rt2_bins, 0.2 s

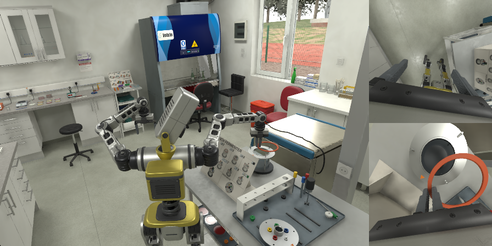R 404 -581 226, 1 1 -100, -9 -100 -1, 9. L 407 165 373, 0 0 -100, 0 -100 0, 110. Base. Camera -976 -141 1004, 92 3 -39, 1 -100 -7

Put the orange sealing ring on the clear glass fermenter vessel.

0 159 138 116 126 131 162 255 128 128 128 128 128 128 0 128 128 128
